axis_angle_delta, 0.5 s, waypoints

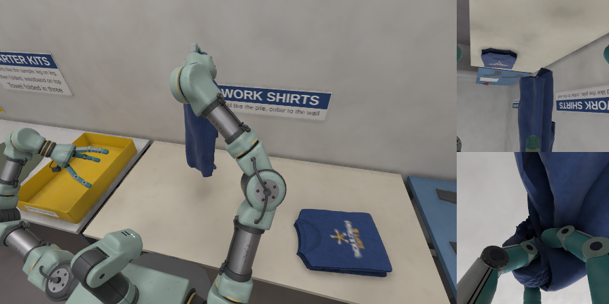R 582 -41 781, 95 26 -17, -21 94 25, 13, tips 0 5 144, 14 11 145, -18 9 142. L 410 388 419, 32 -67 -67, 64 67 -37, 142, tips 0 82 147, 71 -41 147, -71 -41 147. Base. Camera -83 -312 1045, 72 22 -66, 26 -97 -4

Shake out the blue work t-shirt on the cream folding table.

right position: -0.1 -0.1 0.0; rotation: 0.75 -0.66 -0.10 0.2; gripper: 1.8; thumb: 0.0 2.2 -1.9; index: -3.4 -2.2 -2.7; middle: 2.0 -1.0 -1.2
left position: -0.1 -0.1 0.1
base: 0.0 0.0 0.0
